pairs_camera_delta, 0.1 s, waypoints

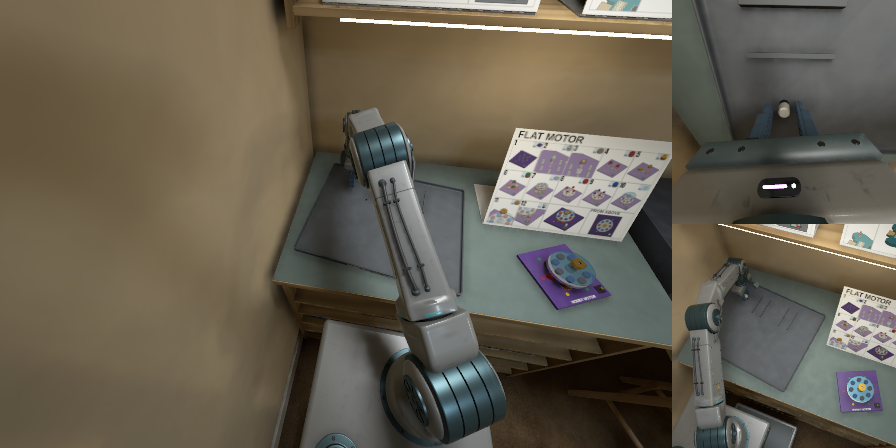R 61 -161 935, 0 60 80, -20 78 -59, 32. Base. Camera 683, 0 -60 -80

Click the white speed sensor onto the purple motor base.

position x=+0 y=+0 z=+0 grip=-24 | base forward=+0 left=+0 turn_left=+0.0
